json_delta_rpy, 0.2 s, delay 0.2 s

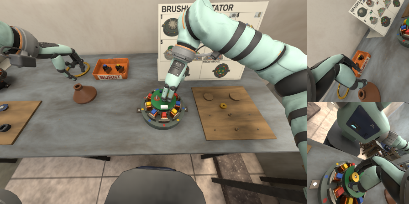R 430 -39 948, 0 0 -100, -85 53 0, 30, tips 12 18 104, 20 61 106, 5 60 105. L 465 273 1002, 0 0 -100, -96 26 0, 16, tips 13 -19 104, 13 -59 105, 6 -36 62. Base. Head 3 41. Camera 214 6 1232, 54 4 -84, 6 -100 -2

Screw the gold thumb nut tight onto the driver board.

{"right": {"position": {"x": 0.2, "y": 0.9, "z": -0.3}, "rotation": {"roll": 0.0, "pitch": 0.0, "yaw": -0.5}, "grip": 0.25, "thumb": {"thumb_x": 0.0, "thumb_y": 3.5, "thumb_z": 0.0}, "index": {"index_x": 0.0, "index_y": -3.0, "index_z": 0.0}, "middle": {"middle_x": 0.0, "middle_y": -2.5, "middle_z": 0.0}}, "left": {"position": {"x": 0.3, "y": 0.1, "z": -0.2}}}
